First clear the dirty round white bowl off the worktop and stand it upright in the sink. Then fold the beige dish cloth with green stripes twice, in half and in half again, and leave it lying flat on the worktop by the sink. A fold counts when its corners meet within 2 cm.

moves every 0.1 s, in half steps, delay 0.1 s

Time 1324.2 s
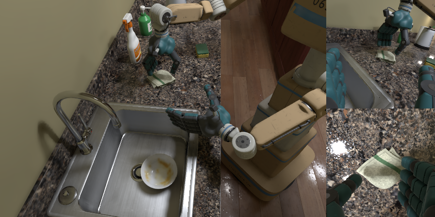C551 R485673459495600495404497527089t500442681i543557684m514557684r486557684l457557684e555625508 L515666391443511581578477558156t500597680i543407683m514407683r486407683l457407683e623621364

hold
R503496500500506500500
R501496499500512500500
R500496497500520500500
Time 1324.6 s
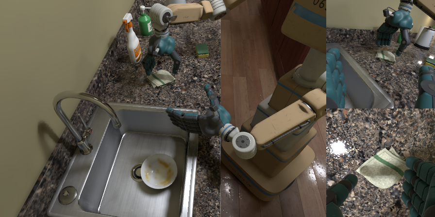C551 R485673459495600495404496528098t500437681i543561684m514561684r486561684l457561684e555625508 L515666391443511581578477558156t500597680i543407683m514407683r486407683l457407683e623621364

R500496497499526499500
R503496497499532499500t500502500i500499500m500499500r500499500l500499500
R501496499497536500500t500501500
R503496497497536500500t500502500
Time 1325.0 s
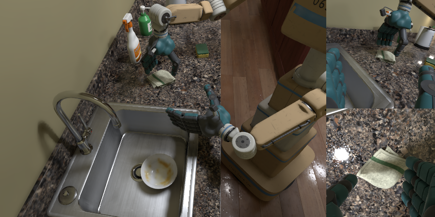C551 R484673458495600495413498549098t500437681i543561684m514561684r486561684l457561684e555625507 L515666391443511581578477558156t500597680i543407683m514407683r486407683l457407683e623621364

R503496497499536499500t500501500i500499500m500499500r500499500l500499500
R501496496499538499500t500502500
R500494494499538499500t500501500i500499500m500499500r500499500l500499500
R501494496499536499500t500502500
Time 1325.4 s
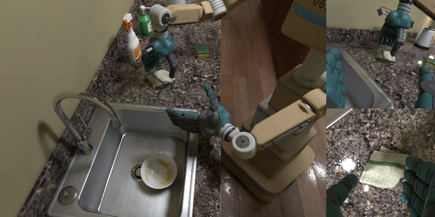C551 R484674458495600496428499569097t500438681i543560684m514560684r486560684l457560684e555625507 L515666391443511581578477558156t500597680i543407683m514407683r486407683l457407683e623621364

R503494497499536499500t500501500i500498500m500498500r500498500l500498500
R503496497499536499500t500502500i500499500m500499500r500499500l500499500
R501496496499536499500t500501500i500498500m500498500r500498500l500498500
R501496496499538499500t500502500i500499500m500499500r500499500l500499500
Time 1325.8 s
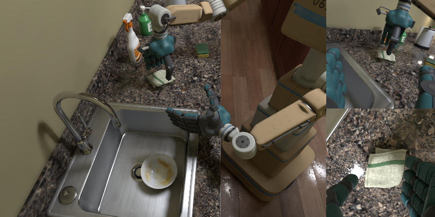C551 R483673457495600496450501586095t500438681i543559684m514559684r486559684l457559684e554625505 L515666391443511581578477558156t500597680i543407683m514407683r486407683l457407683e623621364

R501496496496538499500t500501500
R500496497496536499500t500502500
R500496497499536499500t500501500i500499500m500499500r500499500l500499500
R501496496499536499500t500502500
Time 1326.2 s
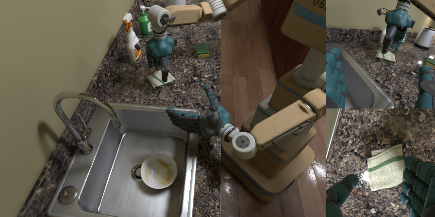C551 R483673456495600495480504598093t500440681i543559684m514559684r486559684l457559684e554625504 L515666391443511581578477558156t500597680i543407683m514407683r486407683l457407683e623621364

R501496496499536499500t500501500i500498500m500498500r500498500l500498500
R503496497499536499500t500502500i500499500m500499500r500499500l500499500
R503496497499536499500t500501500i500498500m500498500r500498500l500498500
R503496497499536499500t500502500i500499500m500499500r500499500l500499500
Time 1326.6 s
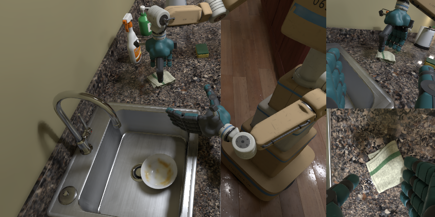C551 R482673455495600496508505600091t500441681i543557684m514557684r486557684l457557684e554625503 L515666391443511581578477558156t500597680i543407683m514407683r486407683l457407683e623621364

R500494497499538499500t500501500
R500496497499538499500t500502500
R500496497499536499500t500501500i500499500m500499500r500499500l500499500
R500498497499536499500t500502500
